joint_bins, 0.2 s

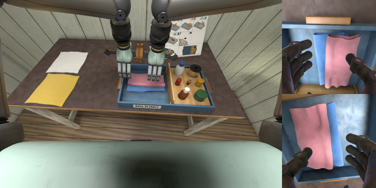R joints 122 17 -117 100 -68 27 -2, 517 -74 954, -1 1 -100, -99 12 2, 63, tips 0 -41 145, 23 39 147, 0 40 147, -23 40 147. L joints 121 16 -118 96 -69 28 -19, 536 75 953, -2 1 -100, 99 -11 -2, 63, tips 0 41 145, 23 -39 147, 0 -39 147, -23 -40 147. Torso joints 656. Base. Head 0 58. Camera 124 -4 1368, 53 0 -85, 0 -100 0

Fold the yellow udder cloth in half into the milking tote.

128 129 128 129 128 128 128 128 128 128 128 128 128 128 128 128 128 128 128 128 128 128 128 128 128 128 128 129 128 128 128 128 128 128 128 128 128 128 128 128 128 127 156 128 128 128
